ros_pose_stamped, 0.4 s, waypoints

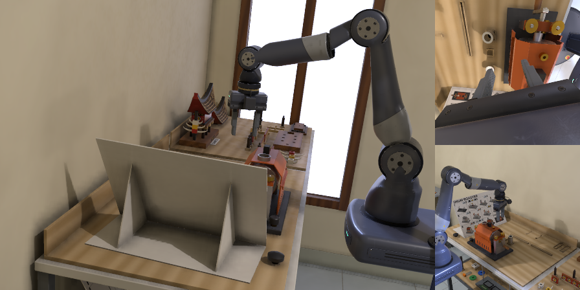R 509 -81 240, 0 0 -100, -95 -32 0, 54. Base. Camera 350 1411 634, 15 -95 -28, -98 -18 9
pose: {position: {x: 0.5093, y: -0.0809, z: 0.2403}, orientation: {x: -0.812, y: 0.583, z: 0.002, w: 0.000}}
gripper: {position: 0.0536}
base: {forward: 0.0000, left: 0.0000, turn_left: 0.000}

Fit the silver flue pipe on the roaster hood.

pose: {position: {x: 0.5685, y: -0.1065, z: 0.1841}, orientation: {x: -0.904, y: 0.428, z: 0.000, w: 0.000}}
base: {forward: 0.0000, left: -0.0001, turn_left: 0.000}
